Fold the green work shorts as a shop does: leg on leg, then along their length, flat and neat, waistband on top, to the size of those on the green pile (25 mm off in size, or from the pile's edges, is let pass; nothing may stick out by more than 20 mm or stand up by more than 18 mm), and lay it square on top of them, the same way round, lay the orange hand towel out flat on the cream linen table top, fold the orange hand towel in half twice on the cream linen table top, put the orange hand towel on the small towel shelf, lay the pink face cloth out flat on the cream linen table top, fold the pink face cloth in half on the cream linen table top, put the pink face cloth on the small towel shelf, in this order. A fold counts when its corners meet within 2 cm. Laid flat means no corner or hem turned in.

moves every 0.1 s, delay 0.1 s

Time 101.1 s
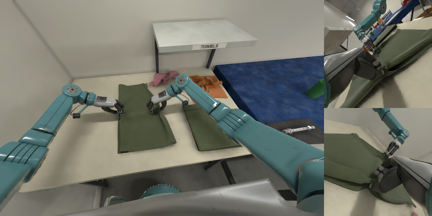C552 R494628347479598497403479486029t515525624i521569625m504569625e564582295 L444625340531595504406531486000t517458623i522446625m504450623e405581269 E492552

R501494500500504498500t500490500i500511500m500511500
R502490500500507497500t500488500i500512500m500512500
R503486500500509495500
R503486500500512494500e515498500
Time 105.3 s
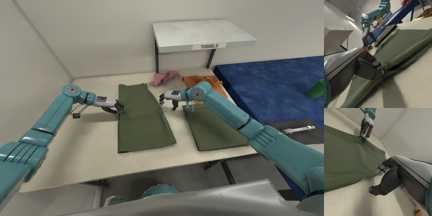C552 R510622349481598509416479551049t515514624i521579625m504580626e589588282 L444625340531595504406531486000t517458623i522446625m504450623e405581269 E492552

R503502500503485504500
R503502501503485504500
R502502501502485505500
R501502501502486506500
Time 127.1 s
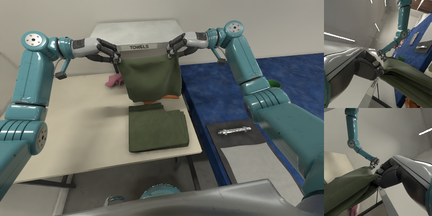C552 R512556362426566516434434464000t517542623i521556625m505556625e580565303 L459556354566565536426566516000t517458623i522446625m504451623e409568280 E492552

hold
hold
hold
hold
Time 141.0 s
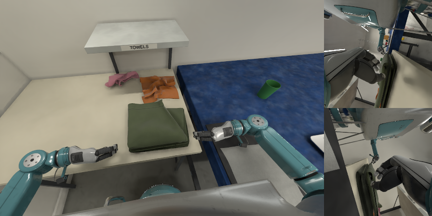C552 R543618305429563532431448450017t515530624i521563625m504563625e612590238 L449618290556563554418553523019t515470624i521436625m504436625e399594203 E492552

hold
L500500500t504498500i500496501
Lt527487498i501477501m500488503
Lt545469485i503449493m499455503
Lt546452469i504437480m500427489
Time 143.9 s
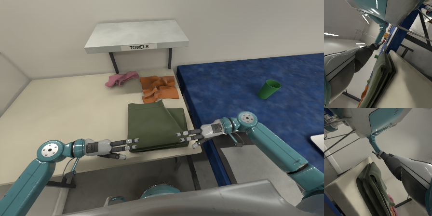C552 R534621304438577516423445468030t557603575i526643596m504654602e612590244 L460621293552578535416554505029t556396575i526357597m504347602e398595211 E492552

R484507500489502495500t499500500 L517507506487499501500
R482508499489501495500 L518508506487500502500
R482510499488501495500 L518511505487500502500
R483513500488502495500 L517513505487500502500
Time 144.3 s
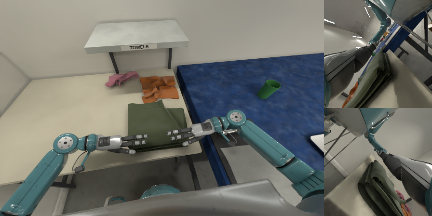C552 R527624303444583503418446479029t555604575i526643596m504654602e609592249 L468625295550584520415552494029t556396575i526357597m504347602e400597220 E492552

R487515500490501496500 L513516504489501502500
R493518501493501497500 L506518502493501501500
R498518501 L502519501497500500500
R500517500 L500517500499500500500
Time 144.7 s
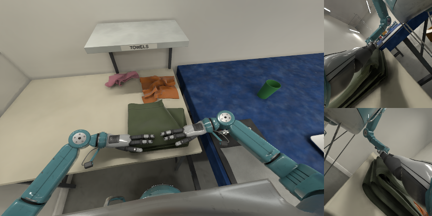C552 R522631303449586493415448488029t555604575i526643596m504654602e604594254 L472632296548587507414549488029t556396575i526357597m504347602e403599226 E492552

R500512499500500500500 L500512500
hold
R500502500
hold
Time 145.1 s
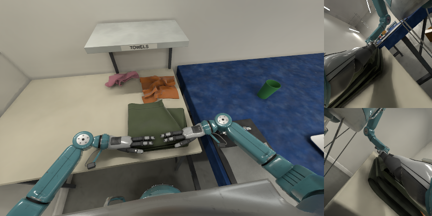C552 R522635303449586493415448488029t555604575i526643596m504654602e602596253 L472636296548587507414549488029t556396575i526357597m504347602e405600226 E492552

R500500500
hold
L500501500
R500501500500500499500
R500503500 L500502500
R500504500500500499500 L500503500
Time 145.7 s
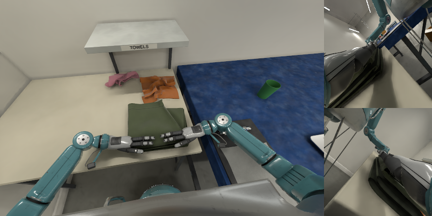C552 R522636303449586493415449488029t555604575i526643596m504654602e602596253 L472636296548587507414549488029t556396575i526357597m504347602e405600226 E492552

R500505500500500498500 L500504500
R500505500 L500504500
R500504500501500499500 L500503500
R500503500501500499500 L500502500
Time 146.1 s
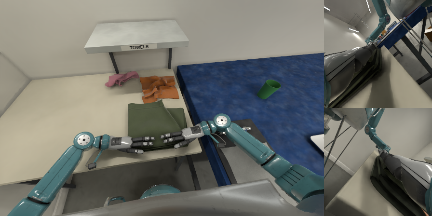C552 R522638303451587493414451488029t555604575i526643596m504654602e602596254 L472638296548587507414549488029t556396575i526357597m504347602e406601226 E492552

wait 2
Rm500499501
hold
Rm500499502
L500501500
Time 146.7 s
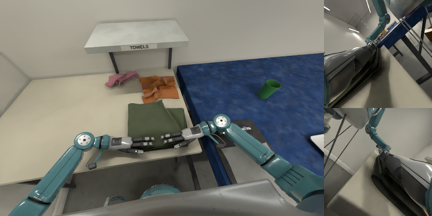C552 R522638303452587493414451487030t555604575i526643596m504654601e602596254 L472638296548587507414549488030t556396575i526357597m504347602e406601226 E492552

R500502500 L500502500
R500503500m500499500 L500503500
R500504500m500500499 L500504500
R500504500m500499500 L500504500
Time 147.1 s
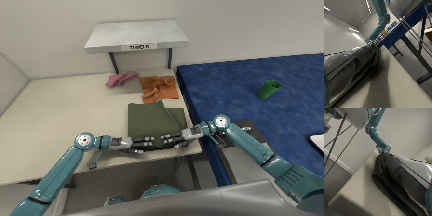C552 R522639303452587493414451487030t555604575i526643596m504654601e601596254 L472639296548587507414549488030t556396575i526357597m504346601e406601226 E492552

Rm501497503
hold
Ri500500501m501496505
Li501500500
R500499500m500496505 L500499500m501502503
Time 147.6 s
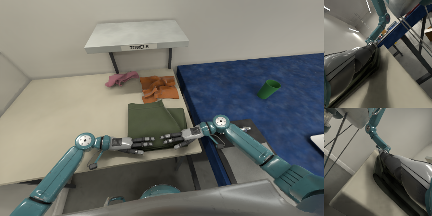C552 R522640303452587493414451487030t555604575i527644596m505655600e601596254 L472640296549587507414549488030t556396575i526356597m504345600e406601226 E492552

R500494500m500495505 L500493500
R500488500m500495505 L500487500
R500482500501500500500 L500482500502500500500m500502502
R501479500504499501500m500499502 L500479500504500500500m499500500
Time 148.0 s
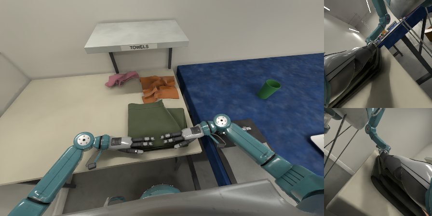C552 R522637303452587493414451487028t555604575i526644597m505651604e602596254 L472637296548587507414549488030t556396575i527356596m505347603e405600226 E492552

R502479500508498504500m500502499 L499479499509500499500m499499499
R503480500512498506500m500503497 L497480499513500499500m500499498
R505482501514498506500 L495482499515500499500
R507483502514498506500e510495492 L493483500516499499500
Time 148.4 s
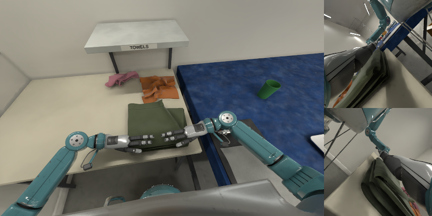C552 R523628304448585502416449480029t555604575i526644597m505652604e605594252 L471628296549586518414550494030t556396575i527356596m504347603e402599223 E492552

R508486504514498506500m500501499 L491486500515499499500
R509489504514498506500 L490489500515500499500
R510492505513498506500 L490492501514500498500
R510495505511499505500 L490495502512500499500
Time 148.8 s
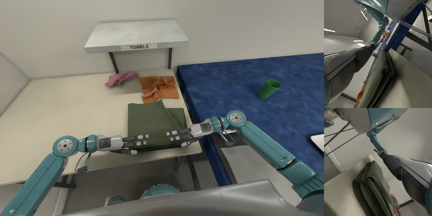C552 R526621305440578518421448467030t555604575i526644597m505653602e609592248 L468621297550579537415552505030t556396575i527356596m505347602e401598216 E492552

R508498504508499504500 L492498502509500499500
R505500503505499503500 L494500501506500500500
L497501500503500500500
R500500500501500500500 L499500500
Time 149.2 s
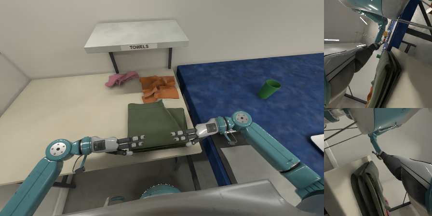C552 R529620307435572526425448459030t555604575i526644597m505654602e609592245 L464620298551572547415552512030t556396575i527356596m505347602e401598213 E492552

hold
hold
R501496504498502498500 L500496504498499501500
R501492508496504496500 L500492509495498502500
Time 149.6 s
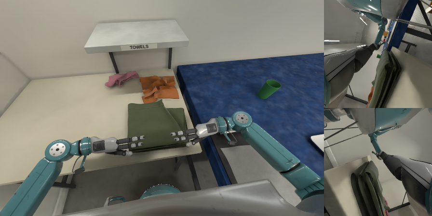C552 R529620307435571527425448458030t555604575i526644597m505654602e609592245 L464620298551571548415552513030t556396575i527356596m505347602e401598213 E492552

R501488514494506494500 L500488514492496504500
R502485519492507492500 L500485519490495505500
R502483524491508491500 L499483525489495506500
R502483529490509490500 L500483529487494506500
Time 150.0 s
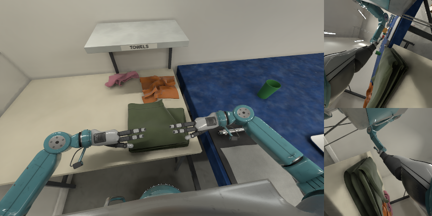C552 R530616312442577526419451467030t555604575i526644597m505654602e611589250 L464616302546577544413549505030t556396575i527356596m505347602e398596220 E492552

R502485533490510490500 L500485532487494507500
R502488535490510489500 L500488534487494507500
R502491537491510490500 L500491536488493506500
R501494539492510491500 L500493538489492506500
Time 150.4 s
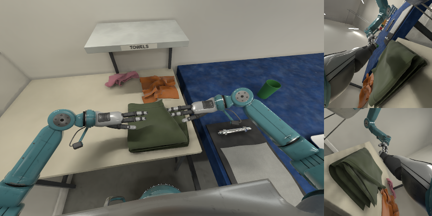C552 R532609326460590519408462487030t555604575i526644597m505654602e610585264 L463610316533590530408538487030t556396575i527356596m505347602e398593239 E492552

R501495542492509491500 L501494540490492506500
R501495546492509491500 L501495542491492506500
R501496550493510491500 L501497545491492507500
R501497551493510491500 L502497547491493507500
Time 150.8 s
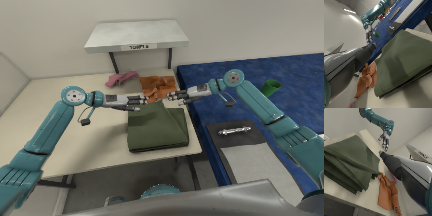C552 R533607344475596512403474505030t555604575i526644597m505654602e603581280 L463607333521596518408526471030t556396575i527356596m505347602e403588258 E492552

R501497550494509492500 L503497546492493506500
R501498547495508493500 L502498542493494505500
R500499538496506494500 L501499533495495504500
R500499527497504496500 L501499524496496503500
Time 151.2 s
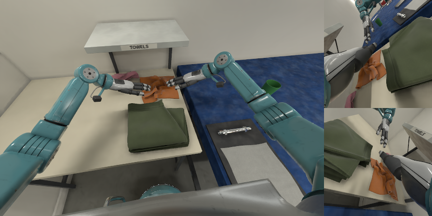C552 R534606365487599504403487520030t555604575i526644597m505654602e589572296 L464607352511599507410513459030t556396575i527356596m505347602e414578276 E492552

R500500514 L501500513
R500501505501501499500
L500500500
hold
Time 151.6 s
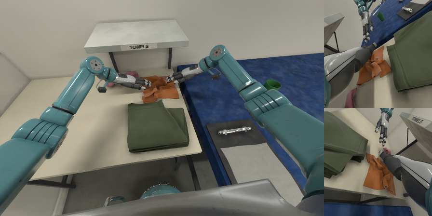C552 R534606372491600502403491524030t555604575i526644597m505654602e582567302 L464606358508600503411509456030t556396575i527356596m505347602e418573282 E492552

hold
Lt511508504i499505506m500502503
Lt523532521i497516516m500513512
Lt514562538i495524521m499529519
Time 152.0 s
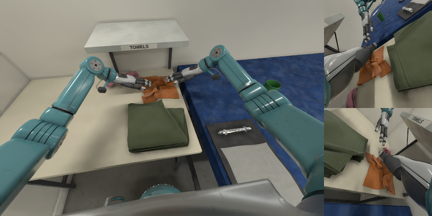C552 R534606373492600502403491524030t555604575i526644597m505654602e583567302 L464606358508600504411509456030t557398575i527357598m505347602e418574282 E492552

Lt480586546i495531521m499536519
Lt441587531m500533512
Lt449557514i499514507
Lt465531499m500509501
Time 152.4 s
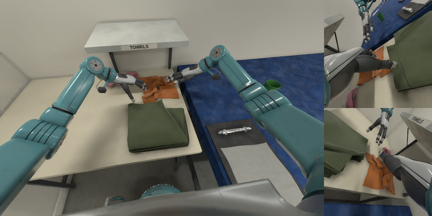C552 R534606373492600502403491524030t555604575i526644597m505654602e583567302 L464606358508600504411509456080t552481624i522389622m504384624e418574281 E492552

Lt487512497i500502501
Ri500501498 Lt493505498
Rt511493504i500497503m500498502 Lt497502499
Rt523468520i498485514m500488511
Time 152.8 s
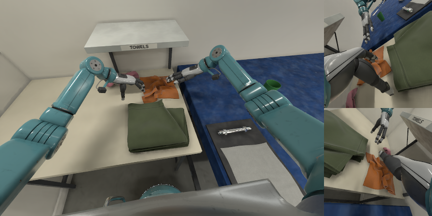C552 R534606373492600502403491524030t555604575i526644597m505654602e583567302 L464606358508600504411509456096t517511623i521394624m504393625e418574281 E492552

Rt514438539i496476520m500471520
Rt480414545i496470519m500466518
Rt442413531i497478512m500466512
Rt450443513
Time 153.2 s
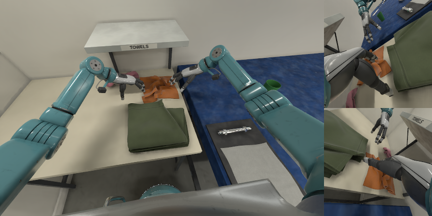C552 R534606373492600502403491524059t572548611i523617619m505627620e583567302 L464606358508600504411509456096t515512623i521394624m504393625e418574281 E492552

Rt465469499
hold
Rt493501500i500498501m499496501 L501500501500500501500t500492502i500503501m500503500
R497501501499498499500t497510501i500492501m499491500 L503502502t500486501i500508501m500509500
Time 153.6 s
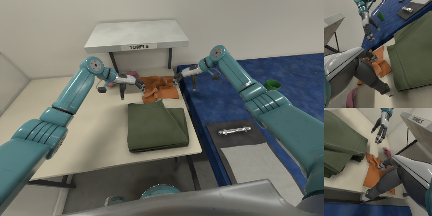C552 R534606373492600502403491524096t518490624i521605624m505607625e583567302 L464606358508600504411509456096t515512623i521394624m504393625e418574281 E492552

R495504502499497498500t498515501i500489501m500488500 L507504504499501501500t500484501i500511501m500512500
R492507504500496498500t499512500i500490500m500489500 L510508507499503502500t500488500i500513500m500512500
R490510506500494497500t499509500m500488500 L514510509499503503500t500488500i500511500m500512500
R488513508500493497500t500510500i500493499m500488500 L516513510499503503500t500487500i500512500m500512500
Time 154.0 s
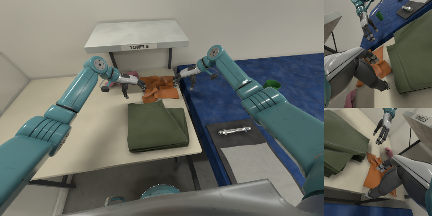C552 R533608373493600501402493520076t515503625i521593626m504595625e579566303 L467608360506600503410507458075t516496624i521406625m504405625e422572284 E492552

R488515507500493496500t500513500i500490500m500488500 L516515510499504503500t500487500i500512500m500512500
R490515506500494496500i500489500m500488500 L515514510499504503500t500490500i500512500m500512500
R492512505500495497500t500509500i500489500m500489500 L513513508499503503500t500498500i500506500m500511500
R495508502t500502500i500490500m500495500e464470509 L509511505t500498500i500505500m500505500
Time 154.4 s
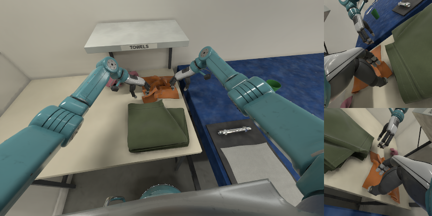C552 R528614376498600500401498510051t515516625i521583626m504581626e566559308 L473614364502600500407502462046t515482624i521421625m504420625e432567289 E492552

R498503500500499499500t500502500i500495500m500496500e479480504 L504505503500500501500t500501500i500501500m500499500
Rt500501499e493493501 Lt500492499i500507499m500501500
Rt501510498i500494499m500495499 L501500500t500499500i500502500m500502500
Rt500502500i500497500m500499500 Lt500495499i500504499
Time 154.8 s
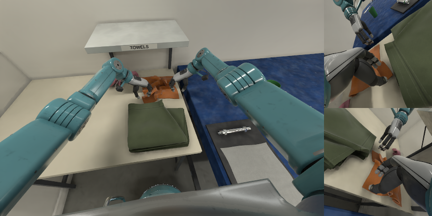C552 R527616377500600500400500507039t515520625i521575626m504574626e556551311 L475617366500600500407500464040t515480624i521426625m504424625e437563291 E492552

Rt500499500i500499500 Lt500502500i500499500
hold
Rm500501500
R501500499e493493502
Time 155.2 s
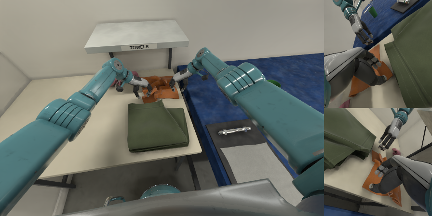C552 R527616377500600500400500507035t515521624i521572625m504572625e556551311 L475617365500600500407500463036t515478624i521428625m504427625e437564291 E492552

R501500498e488488503 L500500499 B501500500
Re492491501 L500500498 B502500500
L500500498 B502500500
R500501499 L500500499
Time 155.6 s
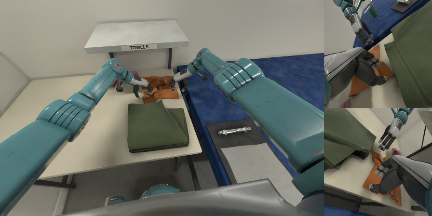C552 R527616376500600500400500507037t515521624i521573625m504573625e553548311 L476617365500600500407500463037t515479624i521428625m504427625e436564291 E492552

hold
hold
hold
hold
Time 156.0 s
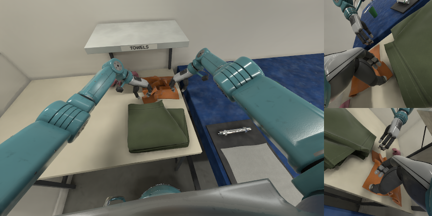C552 R527617376500600500400500507037t515521624i521573625m504573625e553547311 L475617365500600500407500463037t515479624i521428625m504427625e436565290 E492552

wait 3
R500500500
R499499501
R499499501499499501500e514515497
R499499500e520521496
R500499498e521521496
